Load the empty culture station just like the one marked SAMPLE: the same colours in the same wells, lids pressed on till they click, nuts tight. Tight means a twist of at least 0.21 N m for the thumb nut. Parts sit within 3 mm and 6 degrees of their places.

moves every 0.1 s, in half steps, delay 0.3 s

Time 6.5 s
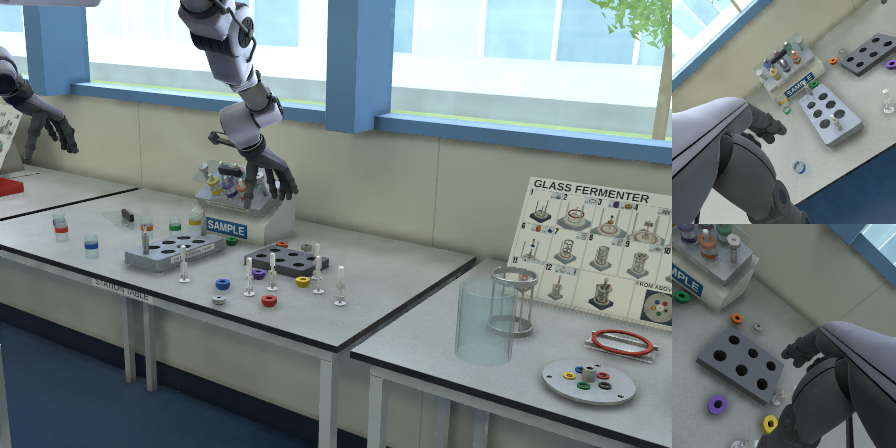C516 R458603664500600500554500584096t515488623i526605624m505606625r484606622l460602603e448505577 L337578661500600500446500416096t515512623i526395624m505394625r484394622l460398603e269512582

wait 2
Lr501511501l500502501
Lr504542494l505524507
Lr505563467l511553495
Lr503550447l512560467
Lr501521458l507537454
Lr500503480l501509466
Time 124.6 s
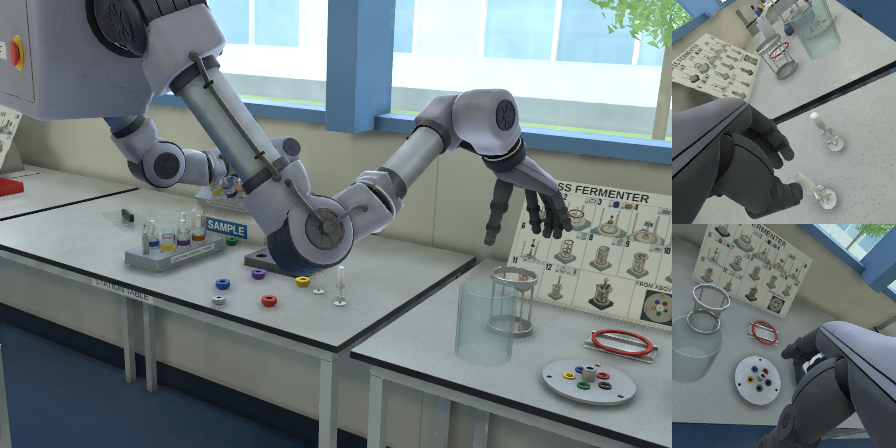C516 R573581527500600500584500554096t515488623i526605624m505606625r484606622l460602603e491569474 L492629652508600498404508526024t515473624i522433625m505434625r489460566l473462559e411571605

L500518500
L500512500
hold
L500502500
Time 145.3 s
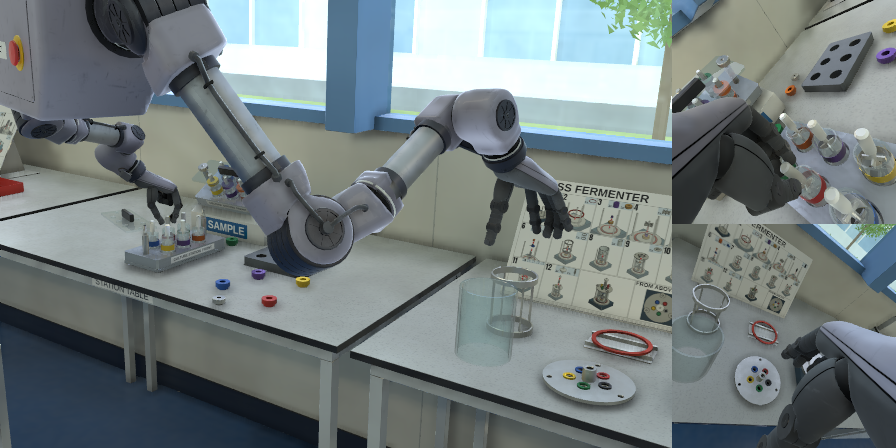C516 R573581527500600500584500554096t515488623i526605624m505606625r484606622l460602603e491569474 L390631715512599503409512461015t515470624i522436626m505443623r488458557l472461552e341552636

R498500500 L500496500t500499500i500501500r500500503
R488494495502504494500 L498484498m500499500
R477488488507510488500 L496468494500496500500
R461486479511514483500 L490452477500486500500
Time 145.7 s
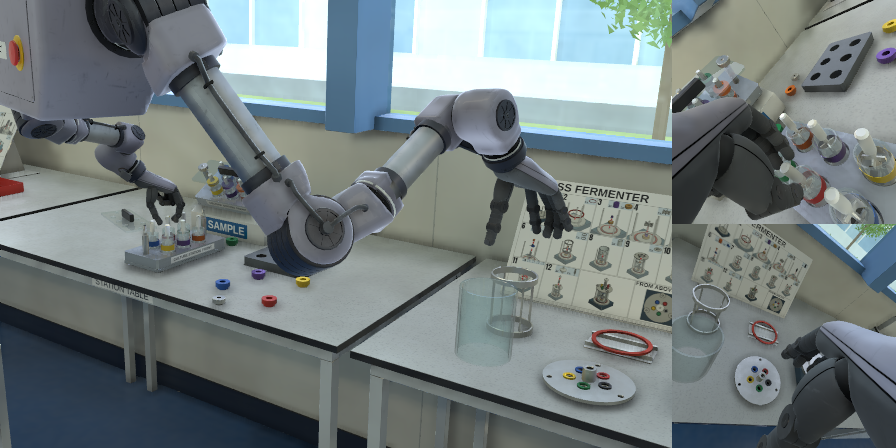C516 R573581527500600500584500554096t515488623i526605624m505606625r484606622l460602603e491569474 L390631715512599503409512461025t515473624i522433626m505434625r489460565l473462559e341552636

R452486473512516477500 L491448461500478500500
R450488474512516477500 L493460449500474500500
R457490481509514481500 L496478448500476500500
R465490484509514483500 L499486450500476498500
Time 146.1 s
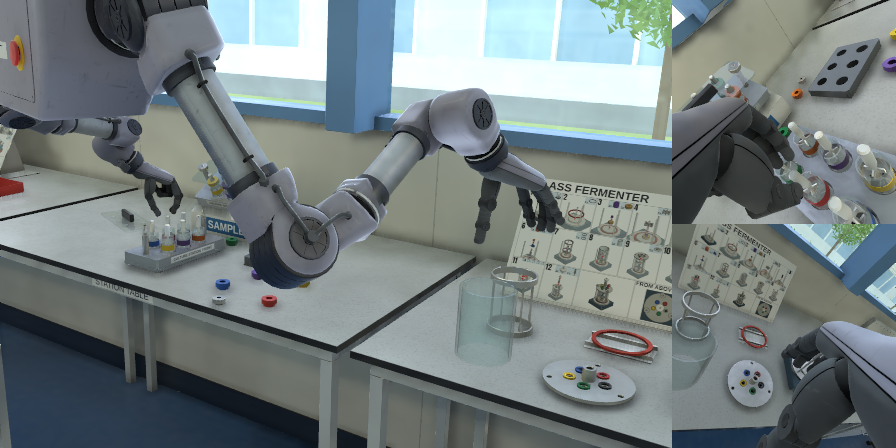C516 R567578524510599505587489547096t515488623i526605624m505606625r484606622l460602603e486570467 L388623712511599505411512455024t515472624i522433625m505434625r489460566l473462559e332548634

R465494484507514484500 L497488450500478498500
R465496484507512484500 L496494448500478498500
R467494484505512482500 L493498449500478498500
R469494482505512482500 L492500447500478498500
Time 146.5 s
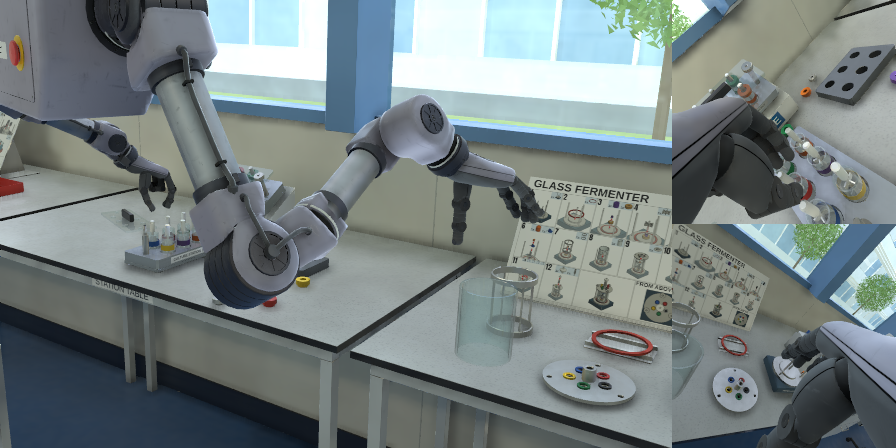C516 R559576520525596510589473536096t515488623i526605624m505606625r484606622l460602603e474572455 L388618702510599506421512440024t515472624i522433625m505434625r489460566l473462559e317535631

R465494484505512482500 L490502443500478500500
R463492483505512480500 L488506435500476500500
R461492481505514480500 L489508431500474498500
R453492479506518476500 L490510417500472498500
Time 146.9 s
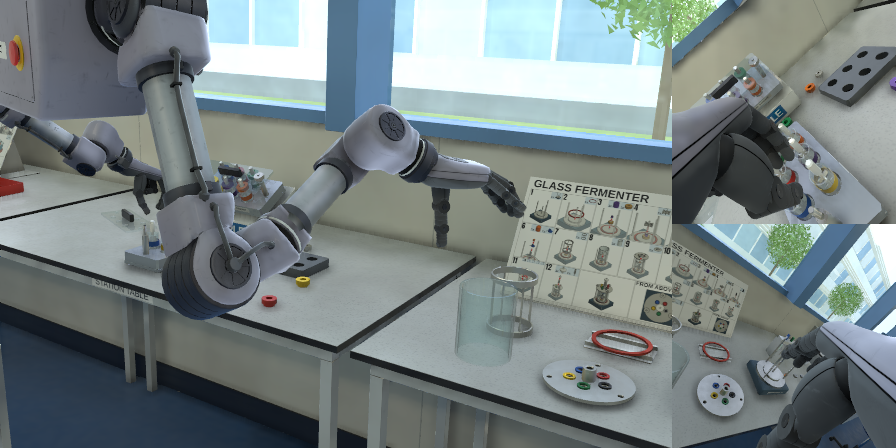C516 R552574516538592512588460527096t515488623i526605624m505606625r484606622l460602603e463574451 L386617690509599508431512429024t515472624i522433625m505434625r489460566l473462559e311531627

R446492474506520470500 L489510401498470498500
R440492470504522468500 L484512389498472500500
R442490470502522468500 L482514388500478502500
R446492474502522466500 L485516397500484500500
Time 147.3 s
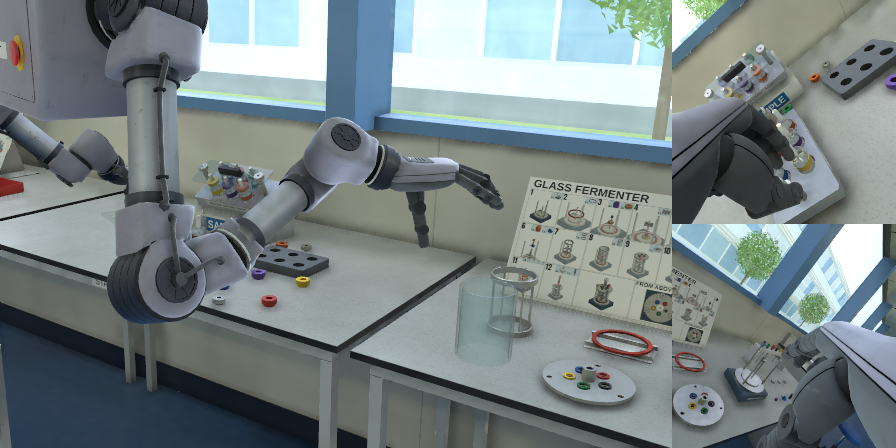C516 R544572512554583510582445514096t515488623i526605624m505606625r484606622l460602603e446577451 L384619674508599510446513417024t515472624i522433625m505434625r489460566l473462559e307528622

R444496474500522466500 L487516403500488500500
R446500476500520470500 L489516425498492500500
R449502478500518472500 L494516445
R461504483500514478500 L496510474
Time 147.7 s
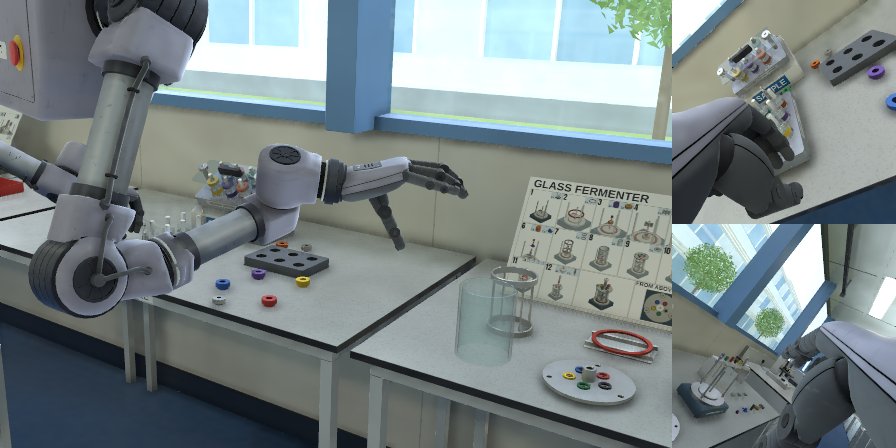C516 R532569505574567501567426501096t515488623i526605624m505606625r484606622l460602603e423576453 L381622651506599511460513409024t515472624i522433625m505434625r489460566l473462559e301541596

R473506488499510484500 L497504492
R486506493499506490500
hold
R500500498
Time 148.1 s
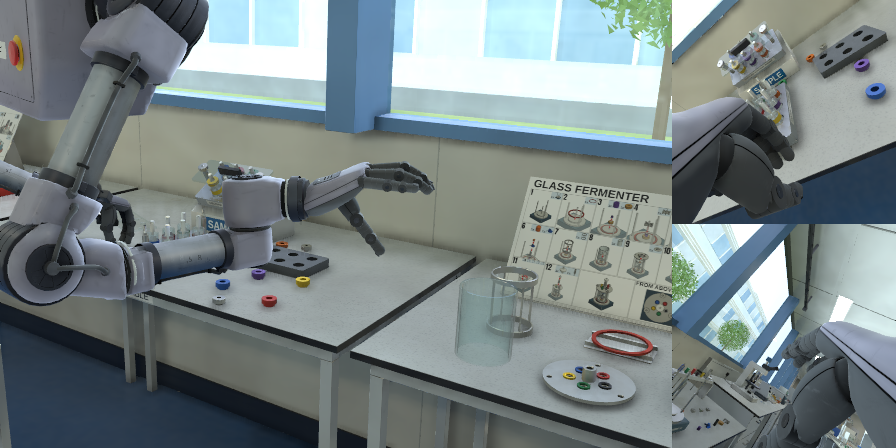C516 R522569501584553490552415494096t515488623i526605624m505606625r484606622l460602603e411571451 L379625641506599511462512408024t515472624i522433625m505434625r489460566l473462559e302547577

hold
hold
B503499502
B510497506
B520493512
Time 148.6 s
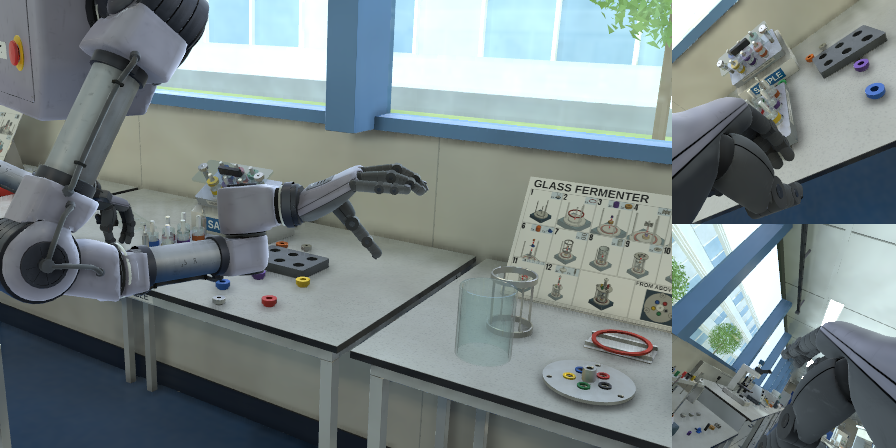C516 R521569500586550489549413494096t515488623i526605624m505606625r484606622l460602603e410570450 L379625641506599511462512408024t515472624i522433625m505434625r489460566l473462559e301547578

B529490517
B537488522
B544486526
B551484530
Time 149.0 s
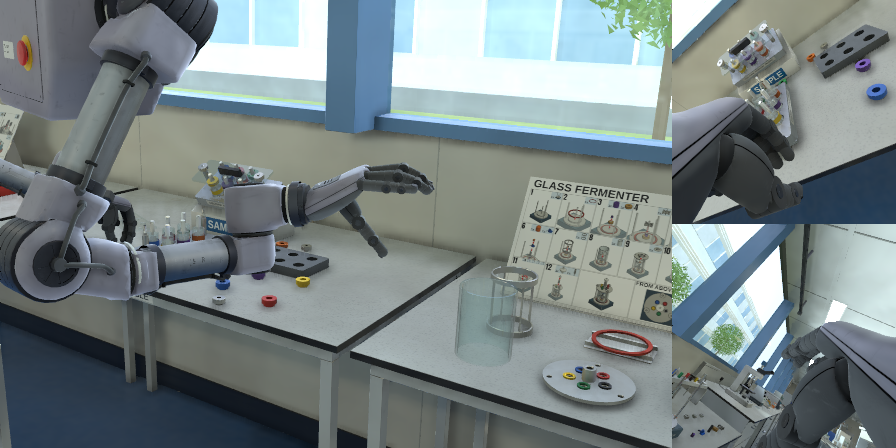C516 R525569503586550490550413494096t515488623i526605624m505606625r484606622l460602603e415570452 L380625642506599511464512408024t515472624i522433625m505434625r489460566l473462559e304547577

B556483533
B560482535
B564481538
B567480540
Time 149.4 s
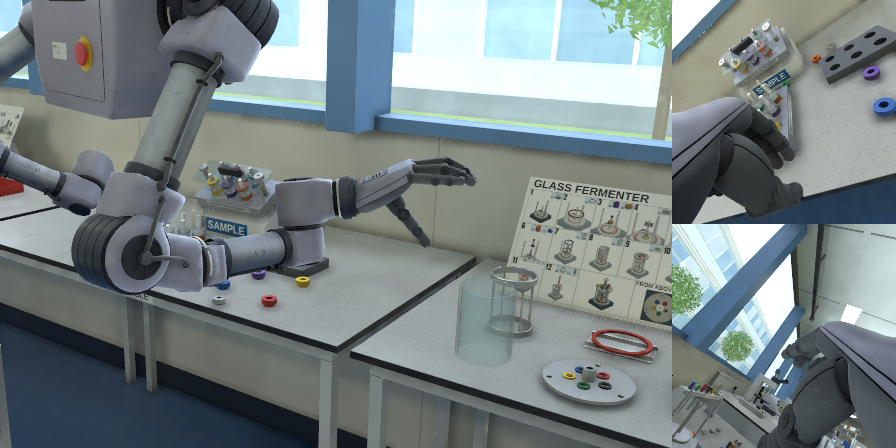C516 R545569520587550497550413498096t515488623i526605624m505606625r484606622l460602603e439570460 L390625647505599511471512405024t515472624i522433625m505434625r489460566l473462559e319547577

B569479541
B569479540
B567479540
B563481538
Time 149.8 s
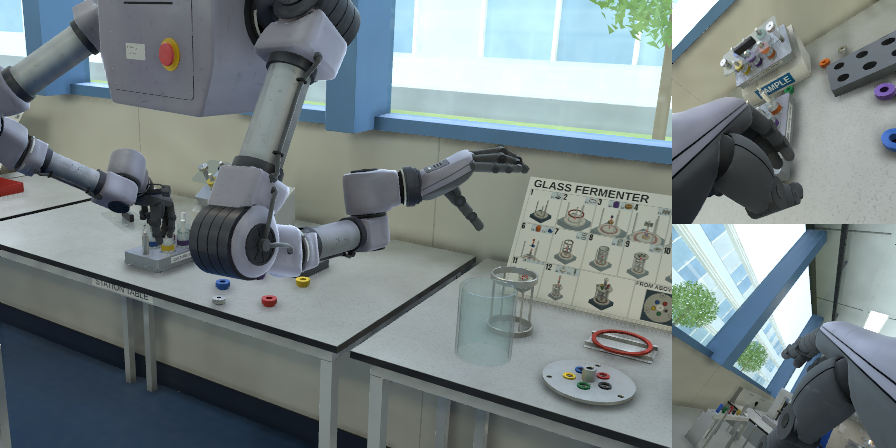C516 R570569546586550506550413504096t515488623i526605624m505606625r484606622l460602603e472570475 L403625656504599511481512402024t515472624i522433625m505434625r489460566l473462559e339547578

B561482536
B555483532
B549484529
B542486526
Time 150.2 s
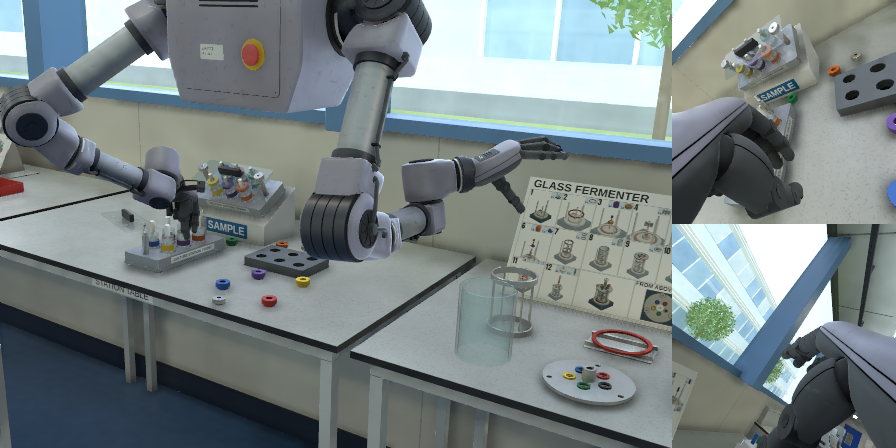C516 R595569577585550516549413510096t515488623i526605624m505606625r484606622l460602603e505570495 L415625667503599512493512401024t515472624i522433625m505434625r489460566l473462559e361547582

B535489521
B527492516
B517495510
B508497505
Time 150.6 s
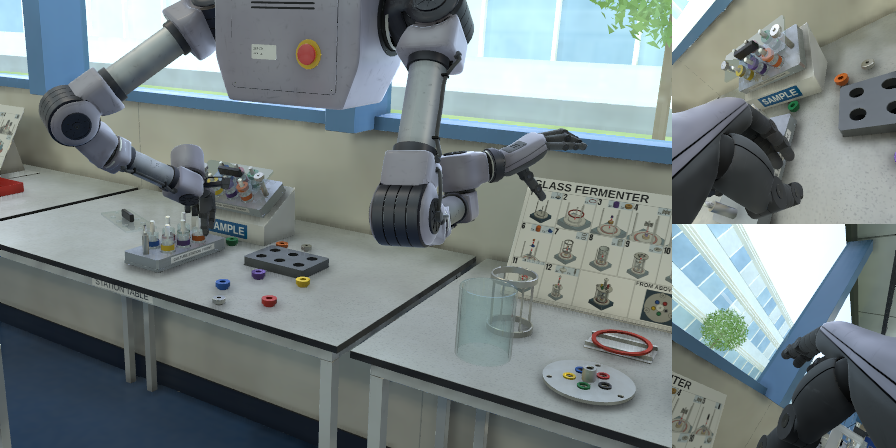C516 R610569602583550523548413514096t515488623i526605624m505606625r484606622l460602603e528570512 L424625676502599512502512401024t515472624i522433625m505434625r489460566l473462559e377547586

hold
hold
L500500500
hold
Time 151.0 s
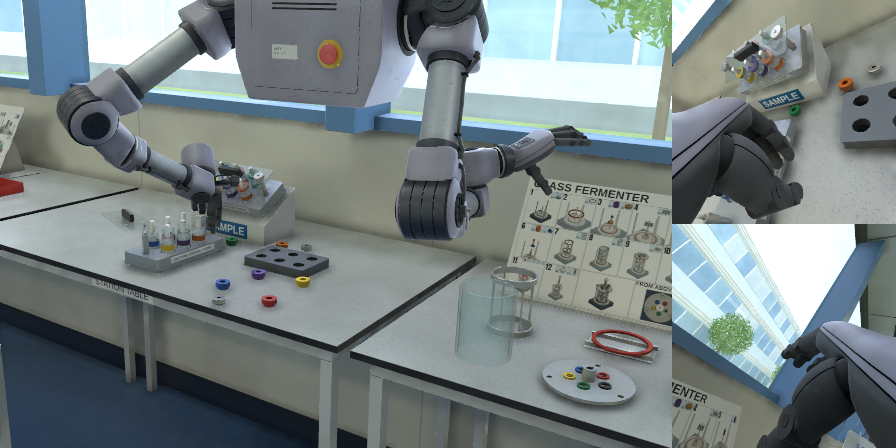C516 R616569613583550526548413515096t515488623i526605624m505606625r484606622l460602603e536570520 L426625680501599512505512401024t515472624i522433625m505434625r489460566l473462559e383547589

hold
hold
L505504486498494500500t500503500i500497500m500497500
L510512473496488500500t500507500i501494500m500494500
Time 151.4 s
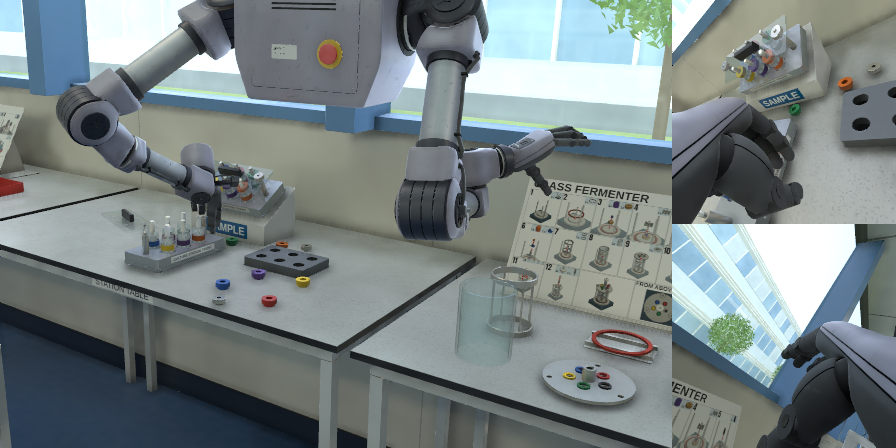C516 R615569612582550526548413515096t515488623i526605624m505606625r484606622l460602603e536570519 L426625679501599512505512401024t515472624i522433625m505434625r489460566l473462559e383547588

L515530457494480500500t500510500i501491500m500491500
L518544449492476499500t500508500i501492500m500492500
L522556437490470499500t500505500
L525562430490468499500
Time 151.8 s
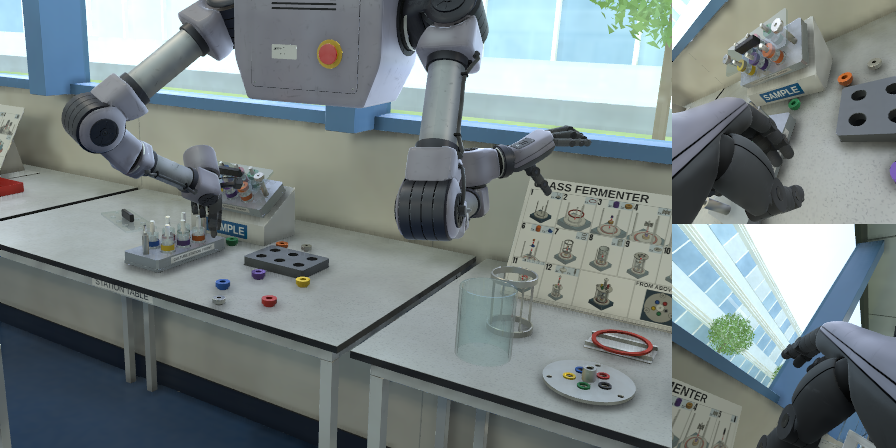C516 R615569612583550526548413515096t515488623i526605624m505606625r484606622l460602603e536570519 L428627675500599510511510401033t515477624i523429625m505429625r489460566l473462559e388550584

L522560435492472499500
L518554449492476499500
L512544467494482498500
L507532478496488498500
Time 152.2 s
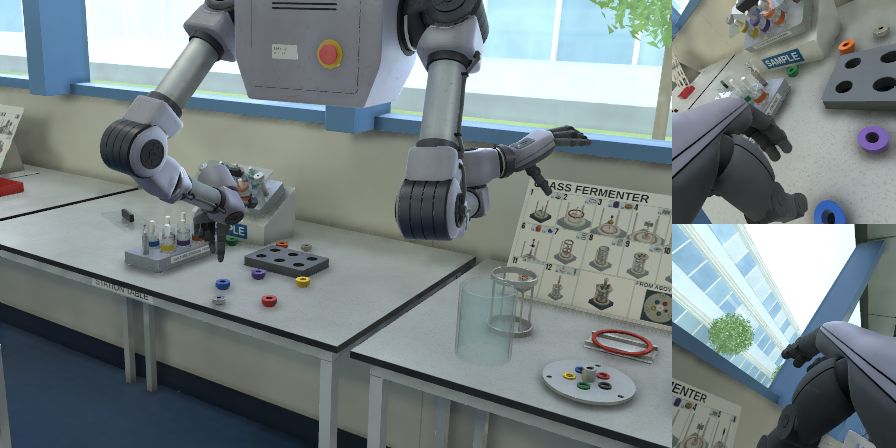C516 R615569612583550526547413515096t515488623i526605624m505606625r484606622l460602603e536570520 L432637664499600505529505405046t515483624i523423625m505423625r489460566l473462559e410558569

L503518488
hold
hold
hold
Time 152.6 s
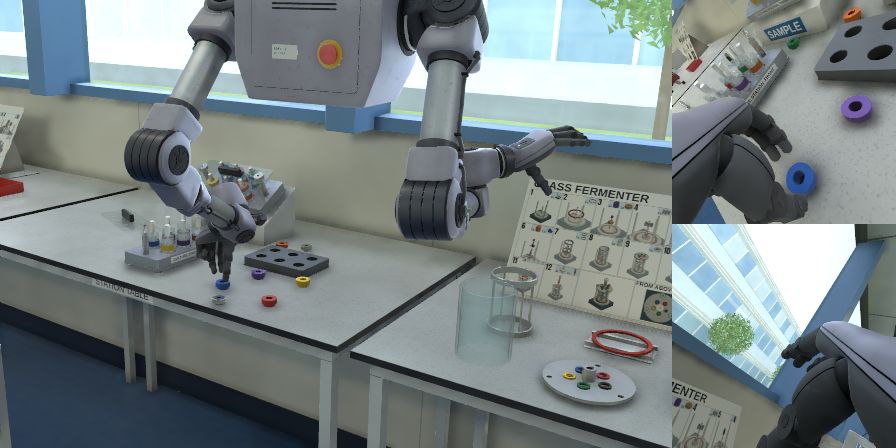C516 R615569612583550526548413515096t515488623i526605624m505606625r484606622l460602603e536570520 L435647655500600500543500410046t515483624i523423625m505423625r489460566l473462559e421561564

L500508502
L500516504
L502520504
L502520504
L502516500
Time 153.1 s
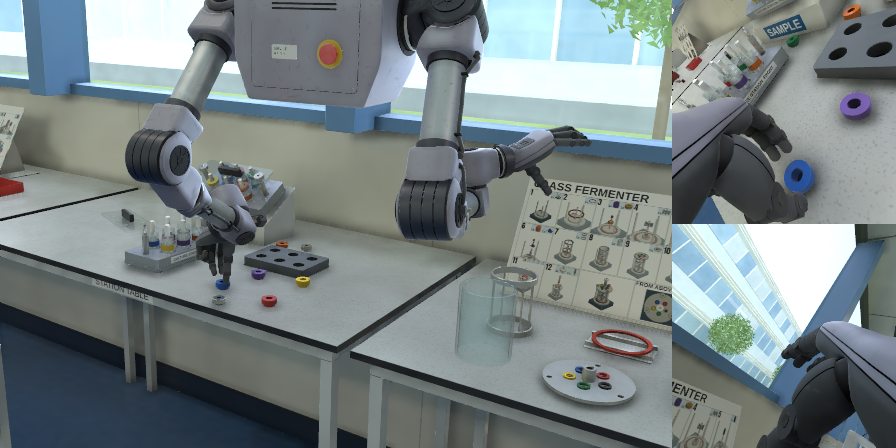C516 R615569612582550526548413515096t515488623i526605624m505606625r484606622l460602603e536570519 L435648655500600500543500410046t515483624i523423625m505423625r489460566l473462559e422562564

L502510500
hold
hold
hold
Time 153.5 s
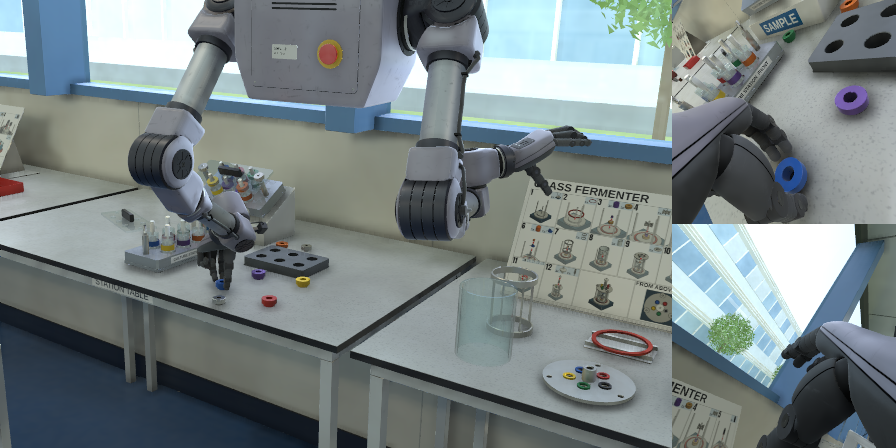C516 R615569612582550526548413515096t515488623i526605624m505606625r484606622l460602603e536570519 L435652656500600500543500410046t515483624i523423625m505423625r489460566l473462559e422563566

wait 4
L500500498t500496500i500503500m500503500
Lt500492500i499507500m500506500
Lt500490500i499510500m500509500
Lt500490500i499511500m500511500
Lt500495499i500503499m500502499
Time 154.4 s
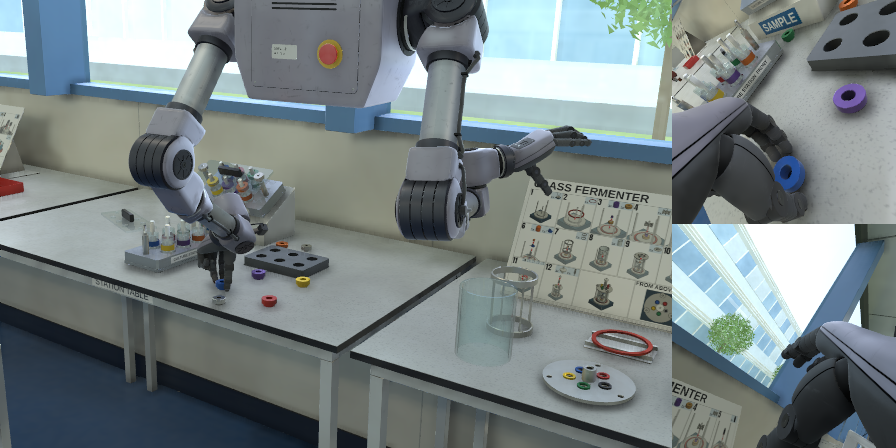C516 R615569612582550526548413515096t515488623i526605624m505606625r484606622l460602603e536570519 L435652655500600500543500410042t515482624i523424625m505424625r489460566l473462559e422564566

Lt502479493i499509497m500508497r500500498l500500498
Lt504462484i499517494m500515493r500500497
Lt506458479i498522492m500520491r500500497l500500497
L498492502t506460480i498523492r500500497
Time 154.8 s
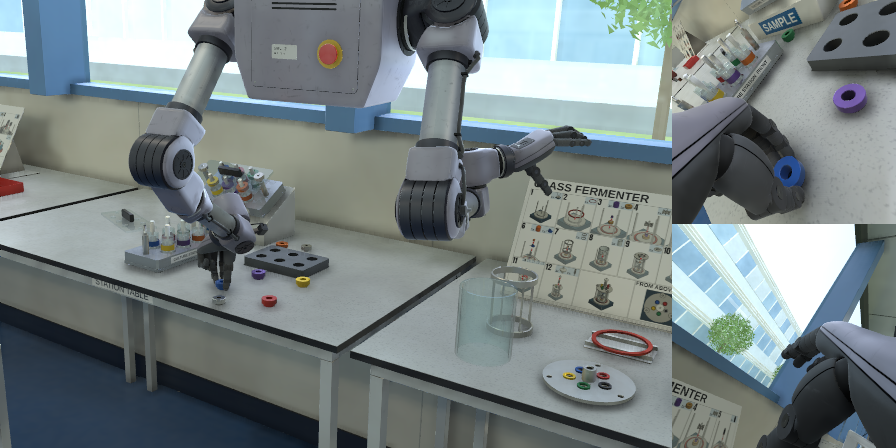C516 R615569612582550526548413515096t515488623i526605624m505606625r484606622l460602603e536570519 L435652655500600500543500410029t515475625i522431625m505431625r489460566l473462559e423563566

L498480502500498500500t506459480i498525491m500523490r500500497l500500498
L491462507500496500500r500500497l500500498
L483444517500490500500t506461481i498524492m500522491r500500497l500500498
L466432532500482500500t506462482i498522492m500520491r500499497l500499498
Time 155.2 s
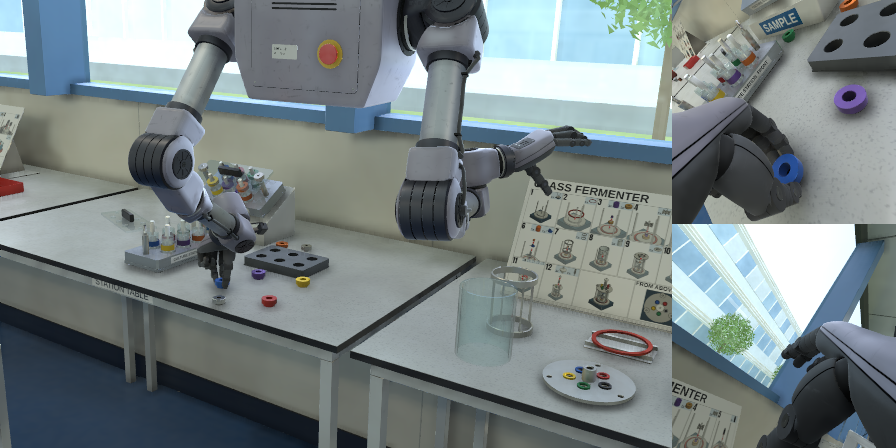C516 R615569612582550526548413515096t515488623i526605624m505606625r484606622l460602603e536570519 L435651655500600500543500410025t514471623i522431625m505431625r489460562l473462556e422563566

L447430546500474502500t506464483i498521493m500519492l500499498
L432436561500468502500t506465485i498520494m500518493r500499498l500499498
L427448569500464502500t505466486r500499499l500499498
L423456573500460502500t505467486i498519494m500517493r500499499
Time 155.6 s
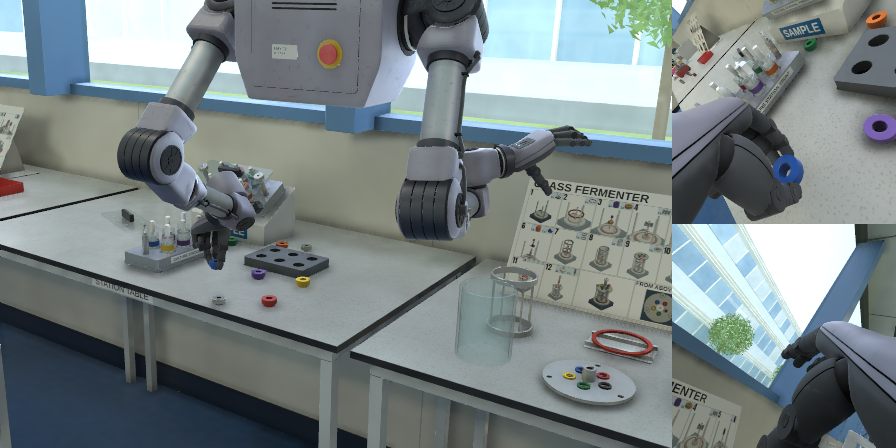C516 R615569612582550526548413515096t515488623i526605624m505606625r484606622l460602603e536570519 L430639660501600500552500414026t514472624i522432625m505431625r488459558l473461554e418561566

L419460575500460502500t504468487r500499499l500499499
L415464576500460502500t504469487i499518494r500499499
L419468575500460502500
L421470575500458502500t504470488m500516494
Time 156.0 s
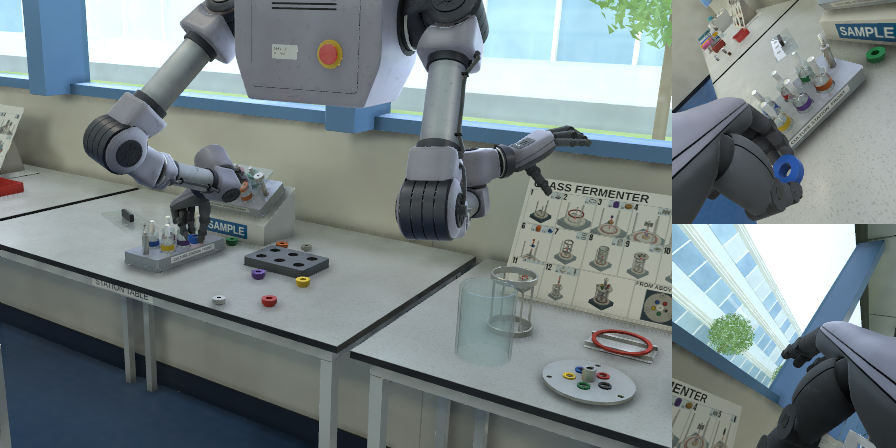C516 R615569612582550527548413515096t515488623i526605624m505606625r484606622l460602603e536570519 L414629674501600500573500431026t515472624i522431625m505431625r488458556l472460551e397559584

L419470573500460502500
L419474571500462502500
L427486563500464502500
L444502550500470500500
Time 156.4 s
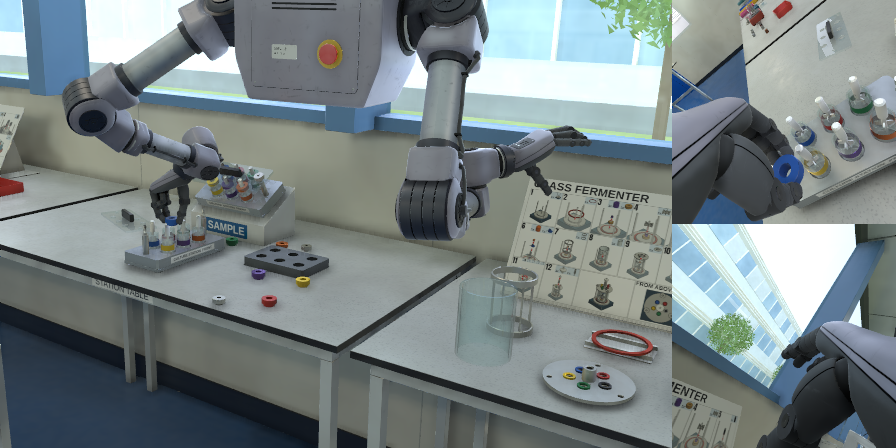C516 R615569612582550527548413515096t515488623i526605624m505606625r484606622l460602603e536570519 L400623687501600500587500452026t515472624i522432625m505431625r488457556l472460551e377546612

L466518532500482500500
L481522515498492500500
hold
L498504502
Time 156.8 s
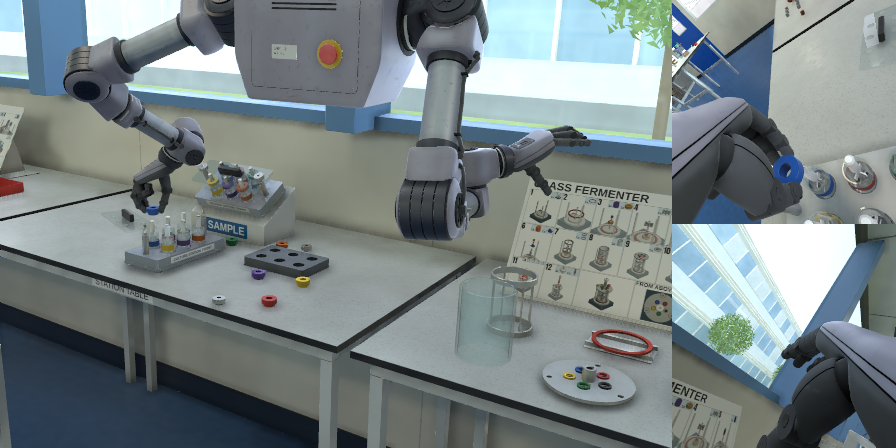C516 R615569612582550526548413515096t515488623i526605624m505606625r484606622l460602603e536570519 L384621702500600500597500477026t515472624i522432625m505431625r488457556l472460551e371532633

L500500500502500502500
hold
hold
L502502500
